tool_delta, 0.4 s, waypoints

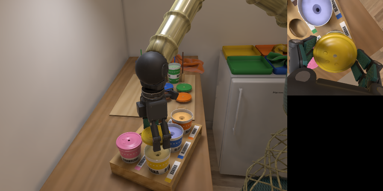R 4 446 521, 0 100 0, 26 0 -96, 93. Camera 1438, -4 49 87, 100 8 0

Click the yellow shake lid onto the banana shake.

R500500504500500500490
